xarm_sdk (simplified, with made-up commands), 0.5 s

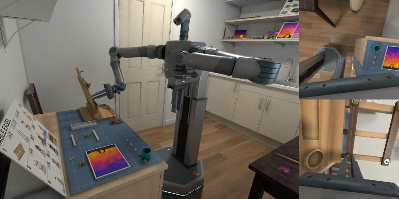R 660 -319 910, 96 0 -28, 28 -4 96, 14. L 394 375 1017, 0 0 -100, 97 26 0, 30. Base. Camera 950 983 1324, -51 -80 -31, -85 52 5
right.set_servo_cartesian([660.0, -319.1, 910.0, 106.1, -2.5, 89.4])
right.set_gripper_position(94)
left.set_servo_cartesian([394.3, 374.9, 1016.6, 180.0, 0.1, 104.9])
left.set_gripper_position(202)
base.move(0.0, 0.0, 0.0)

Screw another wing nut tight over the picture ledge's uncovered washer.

right.set_servo_cartesian([659.6, -319.0, 909.3, 115.0, -48.1, 71.1])
right.set_gripper_position(0)
left.set_servo_cartesian([394.3, 374.7, 1016.7, 180.0, 0.2, 104.9])
base.move(0.1, 0.1, 0.0)
